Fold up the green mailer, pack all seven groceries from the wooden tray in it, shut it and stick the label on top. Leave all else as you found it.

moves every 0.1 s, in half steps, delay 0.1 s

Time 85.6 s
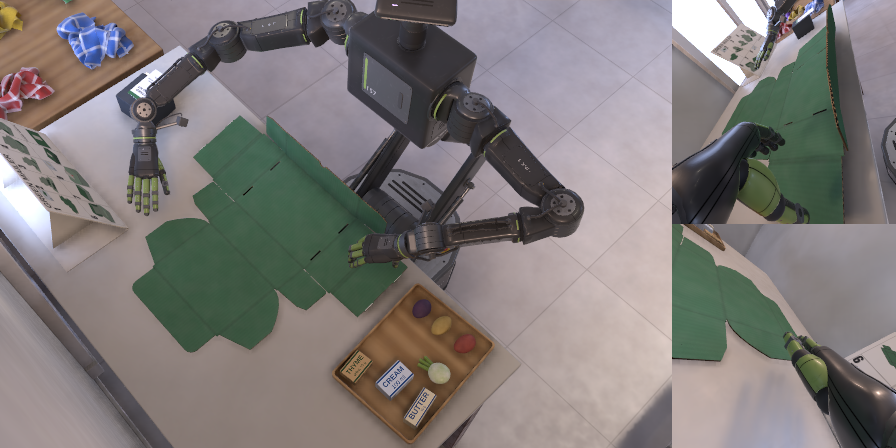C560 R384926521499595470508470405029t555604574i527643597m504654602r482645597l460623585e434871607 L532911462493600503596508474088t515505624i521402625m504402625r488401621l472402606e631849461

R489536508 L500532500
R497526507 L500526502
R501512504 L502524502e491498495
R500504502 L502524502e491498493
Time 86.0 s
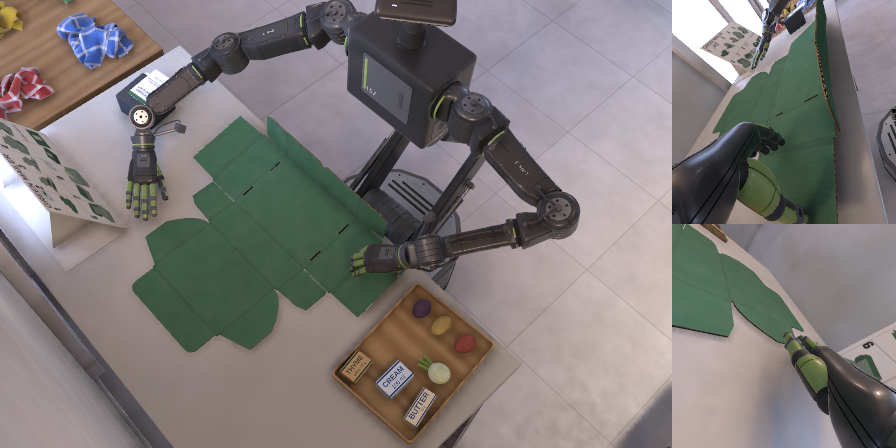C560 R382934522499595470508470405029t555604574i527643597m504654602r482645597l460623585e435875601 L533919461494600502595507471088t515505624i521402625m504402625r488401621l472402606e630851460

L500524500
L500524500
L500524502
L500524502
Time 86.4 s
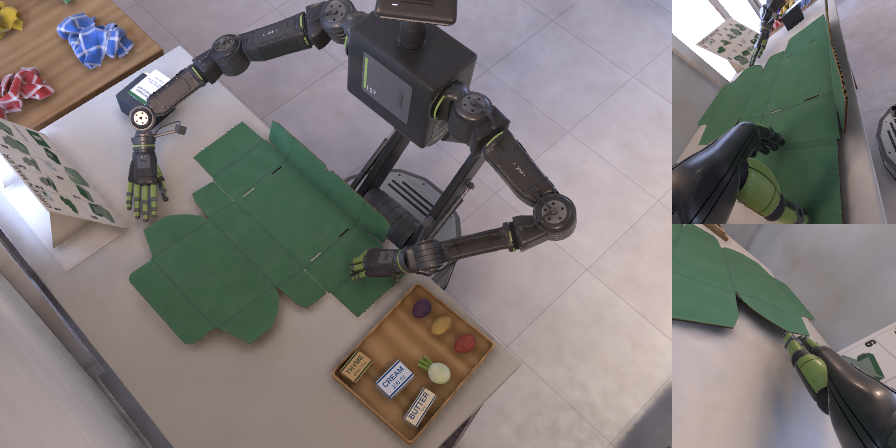C560 R382935522499595470508470405029t555604574i527643597m504654602r482645597l460623585e436875600 L533924460493600502595507471088t515505624i521402625m504402625r488401621l472402606e628851459

L502522502
hold
Lt500496501
Lt500495501
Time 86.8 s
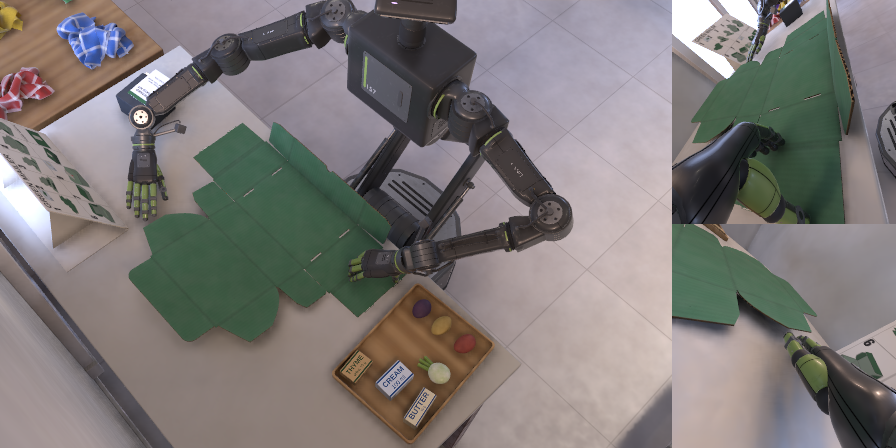C560 R381935523499595470508470405029t555604574i527643597m504654602r482645597l460623585e436875600 L532926461495600501596505471091t515508623i521402625m504402625r488401621l472402606e626851458

Lt499494502
hold
Lt498494502
R502496498 Lt498494501
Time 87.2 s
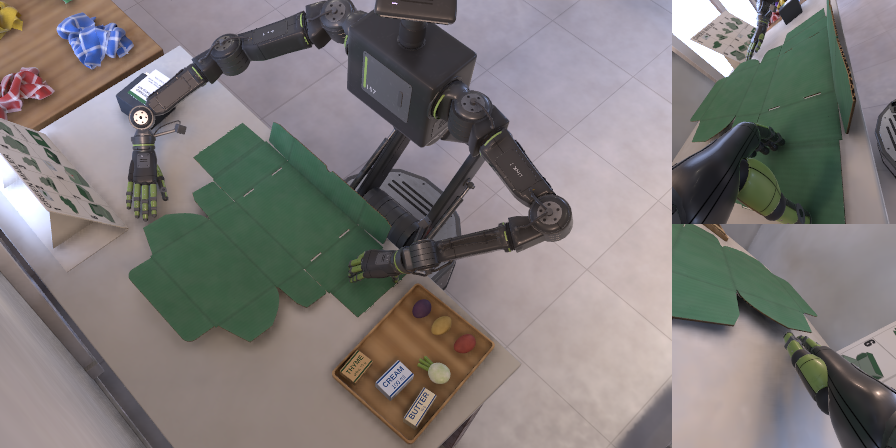C560 R382935523499595470508470405029t555604574i527643597m504654602r482645597l460623585e436875600 L532926460496600500596504472090t516507624i521402625m504402625r488401621l472402606e626851458

Lt498493501
hold
hold
R505506493 L507520503t498493501
R508514489 Lt498492501
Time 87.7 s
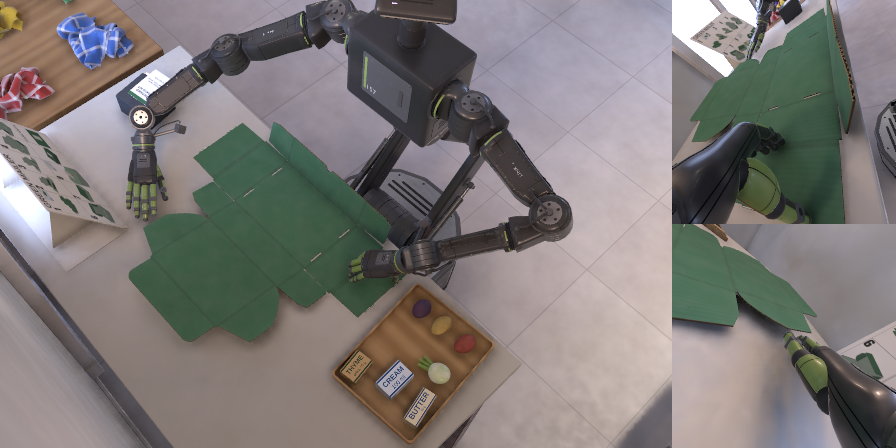C560 R382935523499595470508470405029t555604574i527643597m504654602r482645597l460623585e436875600 L532926460496600500596504472090t516507624i521402625m504402625r488401621l472402606e626851458

R513514482496498501500 L509522503
R516510475492496499500 L509524503t497491501
R518510473492496499500 L509528503
R516510473492498499500
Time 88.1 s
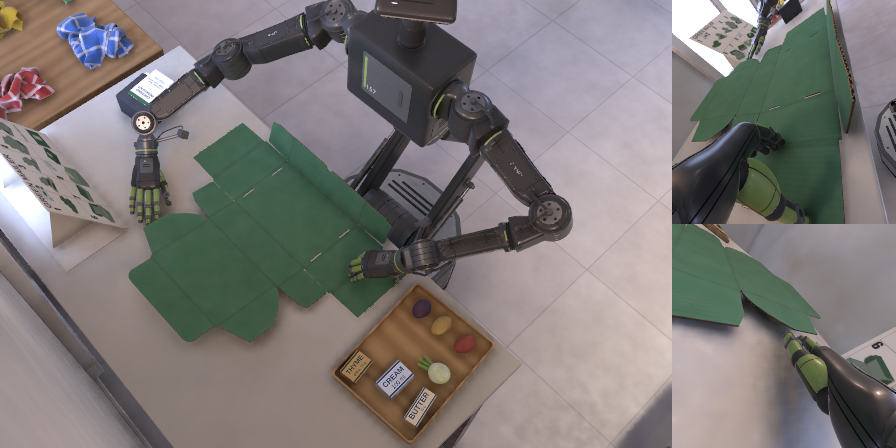C560 R384938519500594467509467406029t555604574i527643597m504654602r482645597l460623585e437878597 L532926460497600500596503472090t516507624i521402625m504402625r488401621l472402606e626851458

R516510471492498499500 L509530505t497490501
R514506474492498499500
R511496480491498497500
R507484491493498495500 Lt497489501
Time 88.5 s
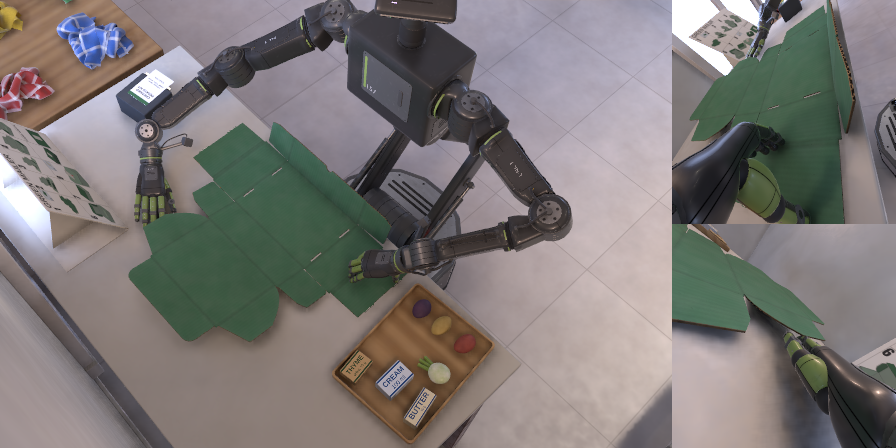C560 R387940514501592461510461409029t555604574i527643597m504654602r482645597l460623585e439881593 L532926460497600500596503472090t515507624i521402625m504402625r488401621l472402606e625851458

R506476497493498493500i500501499 Lt497489502
R506474499493498491500
R510474498496500484500 Lt497488502
R514472500499500478500
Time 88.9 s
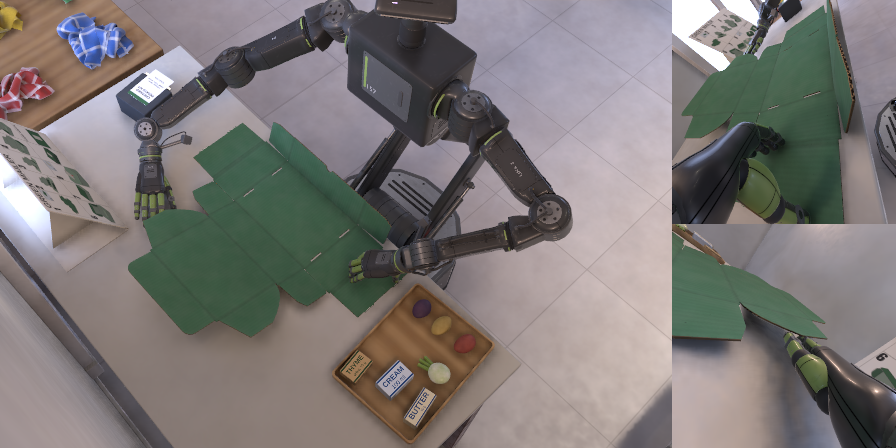C560 R388936513507589456509455411030t555604574i527644597m504654602r482645597l460623585e439881593 L532926460497600500596503472090t515506624i521402625m504401625r488401621l472402606e626851458

R518470501500500474500
R521470503502500471500 Lm499500500
R521468505503500469500 Lt497487502
R521466505503498469500
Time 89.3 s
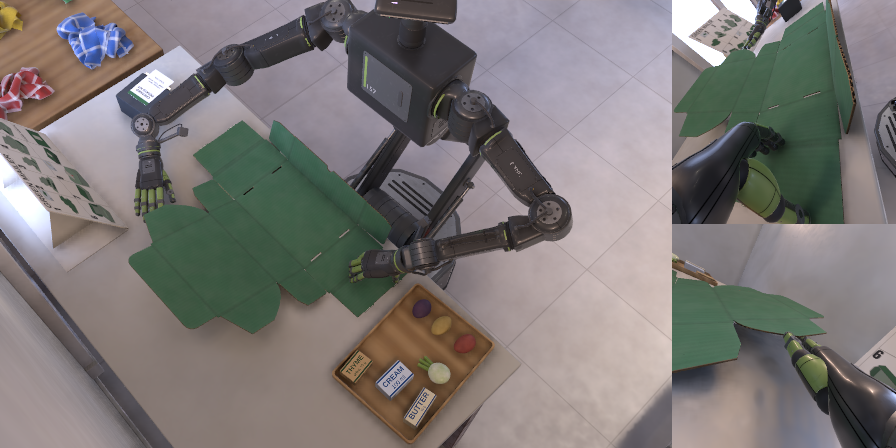C560 R393930514523586455501454411030t555604574i527644597m504654602r482645597l460623585e438879594 L532926460497600500596502472090t515506624i521402625m504401625r488401621l472402606e626851458

R519464505502496473500 Lt497487502
R519462505503492477500 L507528503t497487502
R517454507505490477500i501500499 Lm500501501
R517450507507488477500 Lt497487502
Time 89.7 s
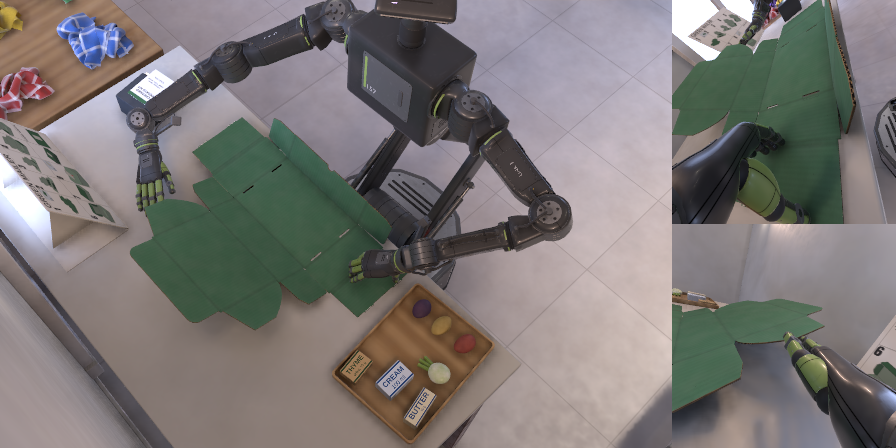C560 R397922516541581458494456410030t555604574i526644597m504654602r482645597l460623585e437876594 L533926460498600500596502472089t515506624i521402625m504401625r488401621l472402606e626851458

R520448511505488479500 Lt497486502
R522450513505486483500i501500500
R519456517503486491500i501499501 Lt496486502m500501500
R517464516500486500500
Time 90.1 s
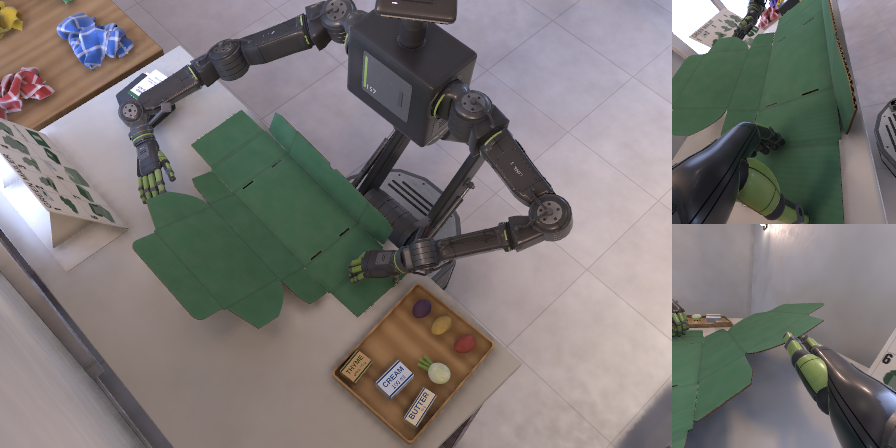C560 R401911519557575466496461408029t555604574i526643596m504654602r482645597l460623585e435872592 L532926460497600500596503472089t515506624i521402625m504401626r488401621l472402606e626851458

R510478511500490502500i502499501
Ri502499501 Lt496485501
hold
hold
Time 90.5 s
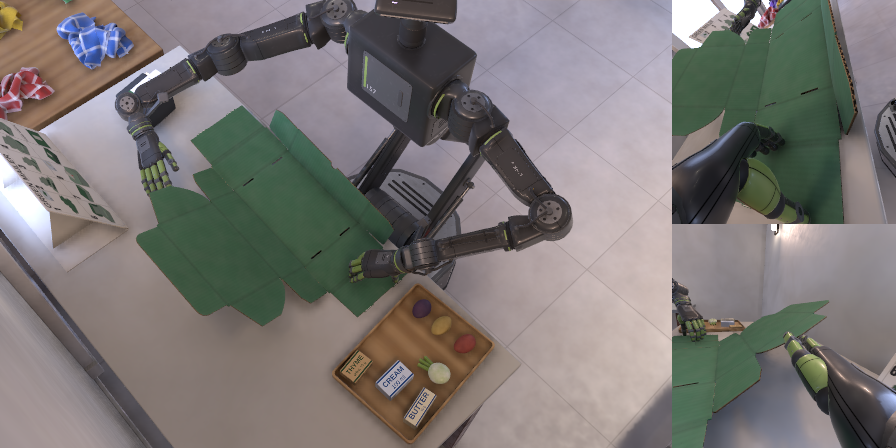C560 R403906522559575470502461408029t555604574i526642598m504654602r482645597l460623585e435870595 L532926460497600500596503472089t515506625i521402625m504401625r488401621l472402606e626851458

hold
Ri502500500
R503500495i502501500 Lm500502500
R503500493
Ri502501499 Lt496484502
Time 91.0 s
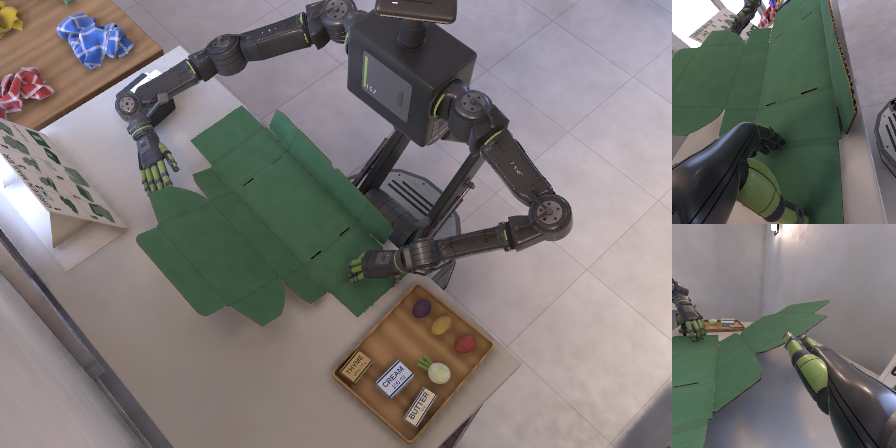C560 R404906522559575470502461408029t555604574i527642598m504654602r482645597l460623585e435870594 L533926460497600500596503472089t515506624i521402625m504401625r488401621l472402606e626851458

R501500496i501502498
hold
Ri501502498
Ri501500500
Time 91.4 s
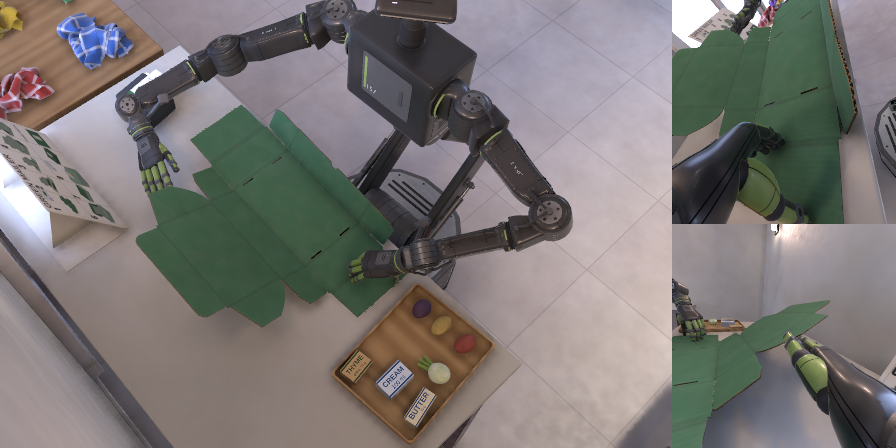C560 R404907521559575470502461408030t555604574i527644597m504654602r482645597l460623585e435870594 L533926460497600500596502472088t515505624i521402625m504402625r488401621l472402606e626851458

R508498489500504498500i500499501
R522498474501512492500
R529498463500514486500
R524496458497506480500i501501498 Lm501501500
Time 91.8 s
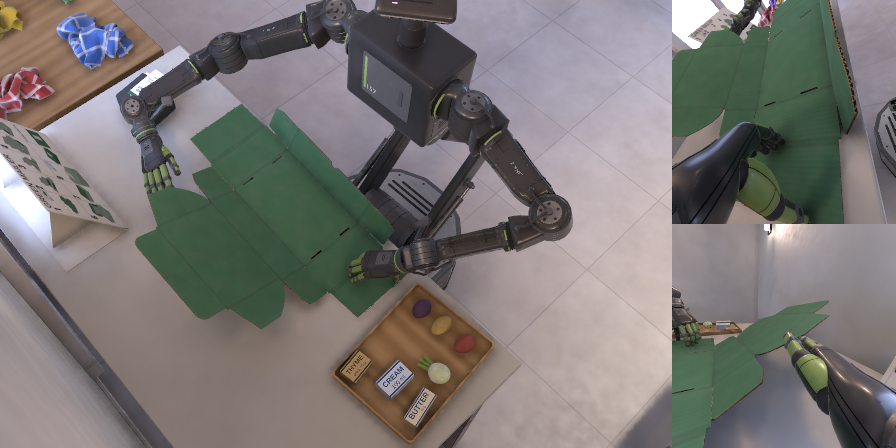C560 R407906518561572467495462408029t555604574i527643598m504654602r482645597l460623585e435872598 L533926460498600500596502472089t515505624i521402625m504402625r488401621l472402606e626851458

R520492456495496479500
R522482460495494479500i501502497
R526476470495494479500
R529474481495492481500e507514483
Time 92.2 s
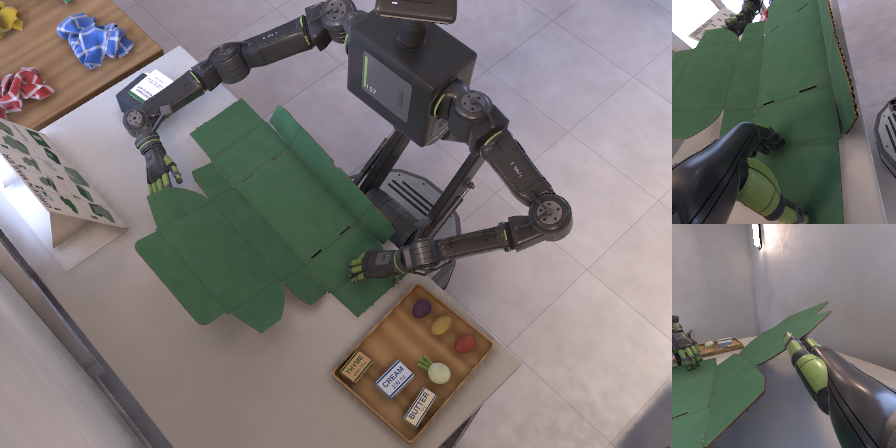C560 R412903510572560466490460409030t555604574i527644596m504654602r482645597l460623585e436874591 L533926460498600500596502472088t515505624i521402625m505402625r488401621l472402606e626851458

R531474491495492483500e507520495
R529478502496492484500e505518507 Lm499499500
R526478508498490488500e500510516
R528478512499490492500
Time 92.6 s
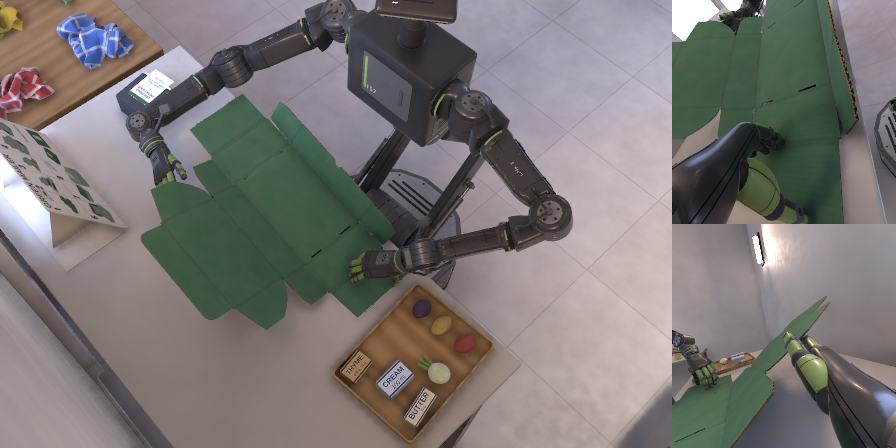C560 R418898510581549468490458410030t555604574i526645594m504654602r482645597l460623585e438877590 L533926460497600500596502472088t515505624i521402625m504402625r488401621l472402606e626851458

R524480508499492496500i502499501 Lt495485501
Ri502499502
hold
Ri502498503
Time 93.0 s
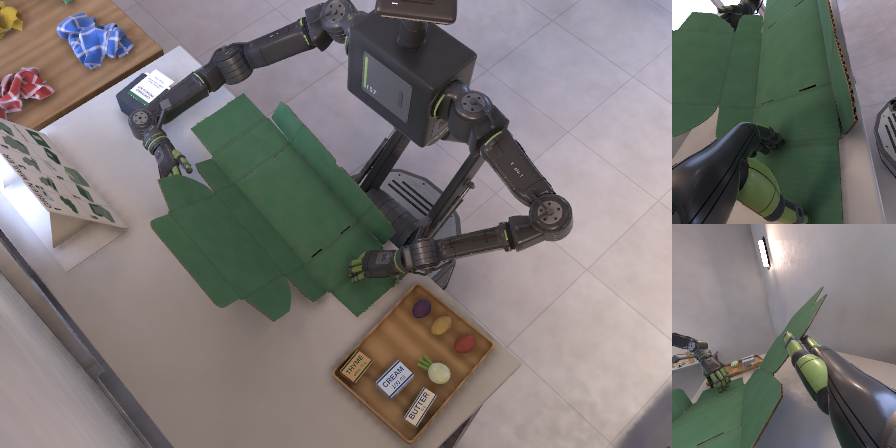C560 R421895512584547472493458410031t555604574i526646594m504654602r482645597l460623585e437878594 L533926460497600500596502472088t515505624i521402625m504402625r488401621l472402606e626851458

Ri502497504
L501528508505504509500
Ri502497503 L497526517505508507500
R502500500i502496504 L490524528503510506500t496485502e484500490
R497502505 L484522539503514504500i502498500
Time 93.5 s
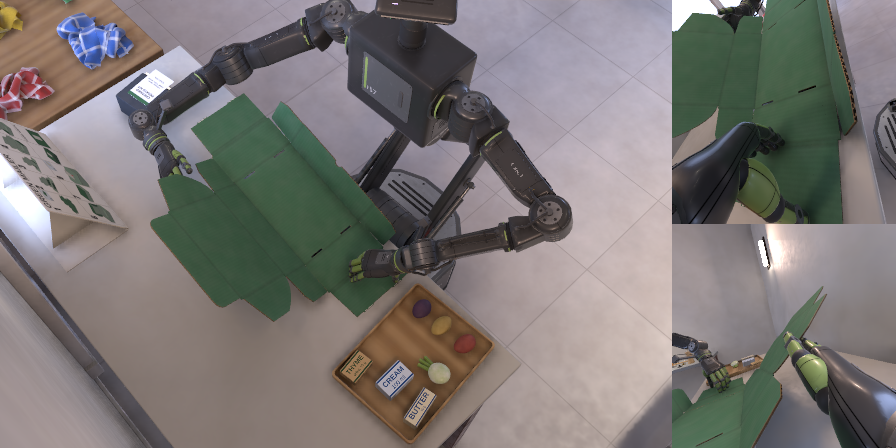C560 R422895512584547472493458410030t555604574i526644597m504654602r482645597l460623585e437878594 L532926461497600500596503471089t514507624i519403625m504402625r488401621l472402606e625852457

R491504507501500504500i502500499 L479520548502516500500t499482503i503496500
R489506510 L475520550502514498500t502482503i503494500
R491504509501498504500i502502497 L475522550502512498500t505485502i506492499
R494504511503498504500i502501499 L477522550501512496500t506487502i508490499
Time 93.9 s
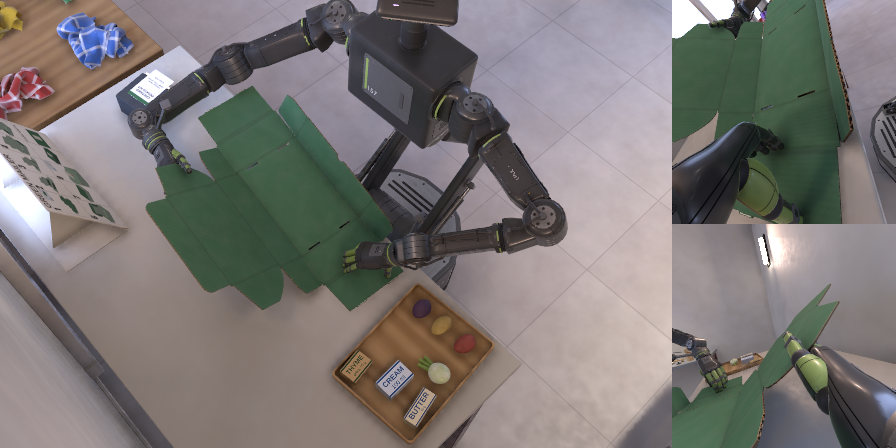C560 R421896513583548472493459409029t556604574i527641599m504654602r482645597l460623585e437878594 L528926467496600500593503464083t509503624i516408626m504402625r488401621l472402606e621851455

R495504509503498504500i502500500 L479524550501512494500t506489502i509488498
R495506509503498504500t498501501 L481524547501512494500t505491501i507490498
R495504507503498506500i502500500 L481524545501512494500t503493501i507493498
R497504507t499500500i501500500 L480524544501512494500t502494501
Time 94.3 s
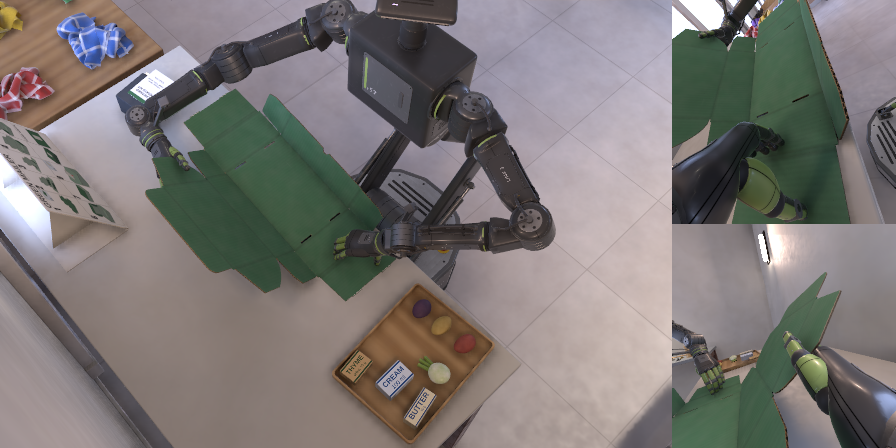C560 R418897516582550473494460409030t557603574i527643597m504654602r482645597l460623585e437877594 L522926475497600500591503458083t515500625i520401626m503403625r488401621l472402606e614851452

R497502509501498506500t497501500 L481524545499512492500t501496501
R495502509501498506500 L481524547499512492500t501496500m502495501e441498485
R493500509503498506500t498501500 L481524547498512490500t501498500i504498499m502493501e437502487
R493500509t498501500i500500501 L481524545496512488500t500498500i503499500m502490502e437506487
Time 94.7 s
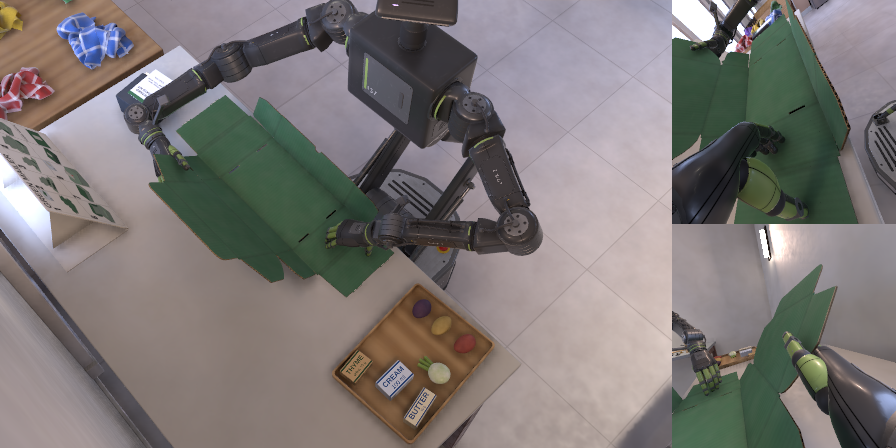C560 R417898517581553473495461408030t556603574i528643597m504654602r482645597l460623585e437877595 L517926482497600500588503453082t516500626i523398625m503408624r488401621l472402606e606850450

R493500509503498506500e496494501 L486526541496512488500t500501500i502500500m502487502e442506491
R495504509i500500501e498492500 L495526531t499505500i501501501m502485502
R497496507501500506500i501500500e498488500 L500526524498506488500t499506499m502482501
Ri500499501e500496500 Lt499505499i501499500m502480501
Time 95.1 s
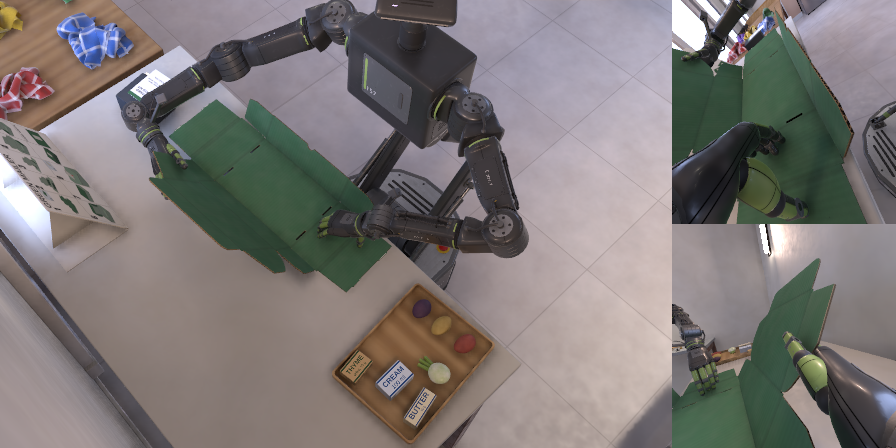C560 R415899519580555475497462407030t556604574i527644596m504654602r482645597l460623585e436876595 L512925488497600500585503448079t516500626i523400625m504410624r488401621l472402606e598850448

Ri500497503 L506528513m501480500
R498496500500498502500t497501500i500500499 L508528511496504488500m501481500
Lm501479500
R500494500i501503495 Lm500478500
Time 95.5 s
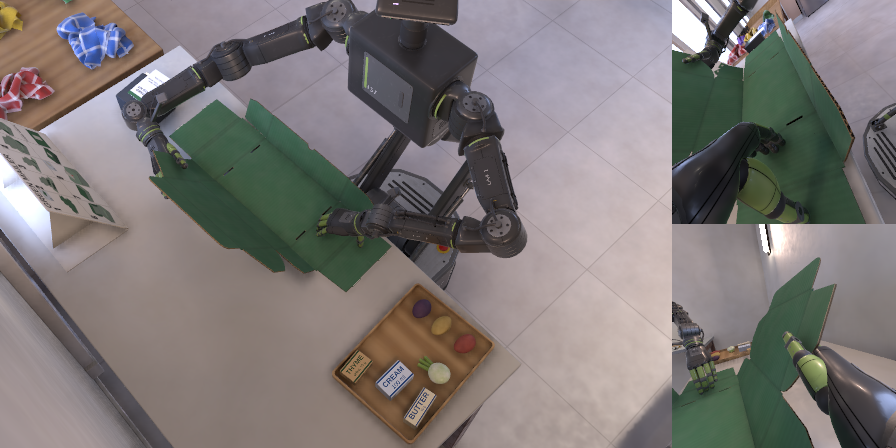C560 R415899520579555474496462407028t556604575i526640601m504654602r482645597l460623585e436875595 L512925489496600500585503447085t515505625i521402626m505407625r488401621l472402606e598850448

Ri501503495 Li502497499m500477499
Rt498501500i501503495 L509528509m500476499
Ri502503494 L512528502
Ri502503494 L517528493i498501501m501475499
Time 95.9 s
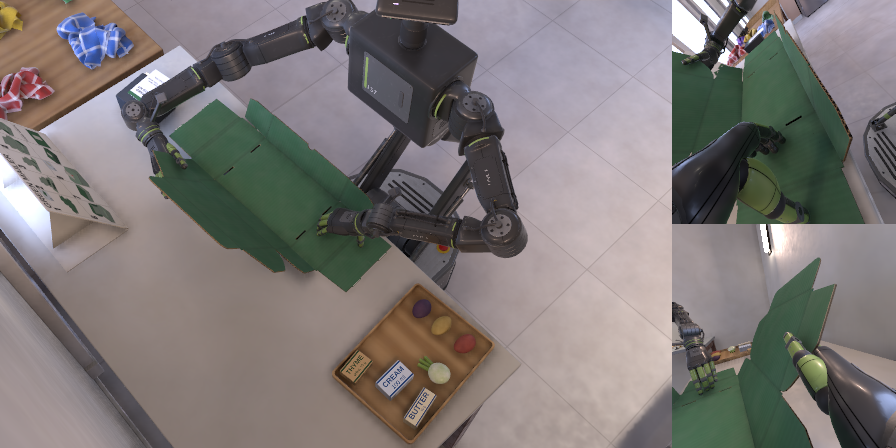C560 R415899520579556475497462407028t555604575i526641600m504654602r482645597l460623585e436875595 L512925489496600500585503447087t515505625i523399625m504406625r488401621l472402606e598850448

Rt498501499i502503494 L522528488i498502501
Ri502503494 L524528484496502484500m501480499
Rt497501499i502503493 L524526482i499503500m500485499
Rt497501500i501504492 L523526480t500498501i499503501m499496501
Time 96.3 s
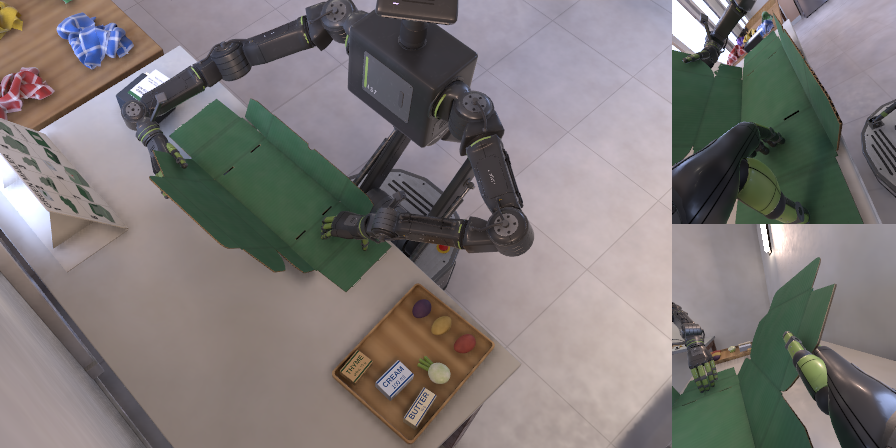C560 R415899520579556475497462407029t555604574i527643598m504654602r482645597l460623585e436875595 L515926487496600500584503446094t515505625i522399625m505392624r488401621l472402606e602850449

Rt498501500 L525524478t500488502i499508502m498510503
Rt500500501i499499502 L523522478494502487500t500478501i499514503m497518503
Rt499500500i499497506 L523522478t500469498i499521503m498524503
Rt499500500 L520524483t499469497i500522503m499524503
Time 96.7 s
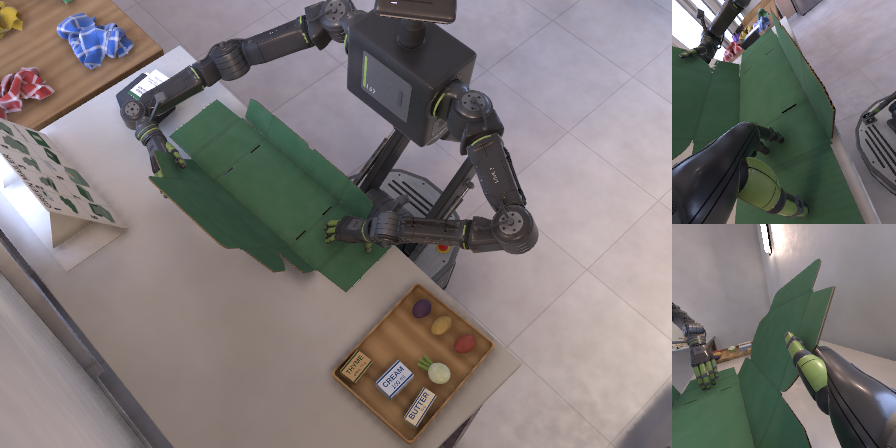C560 R415899520579556475497462407030t554605574i528646592m504654602r482645597l460623585e436875595 L518926484499600499584500445090t518497626i521397625m505384623r488401621l472402606e605850450

Ri499499502 Lt499476497i500519502
Lt499495500i500514501m500511501
Lt498524500i500508499m499512500r500511500l500508503
Lt498536500i500499499m499501501r500500501l500499500
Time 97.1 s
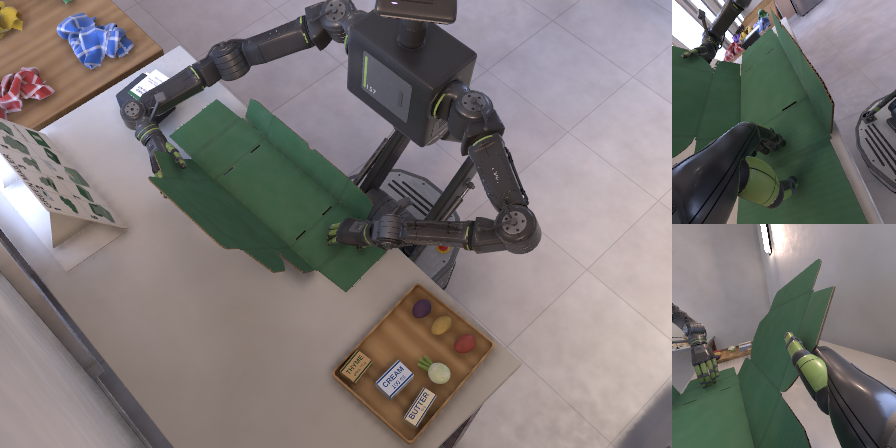C560 R415899520579556475497462407029t554604574i527644597m504654602r482645597l460623585e436875594 L519926482498600500584501445050t517469624i521404626m505403625r488401621l472402606e606850450

Rt499500501 Lt499540498m499497501r500498500
Lt499537496i499498500m500494501
Rt498500501 L513524494t500517497m500494502
Rt497501500 Lt500499500
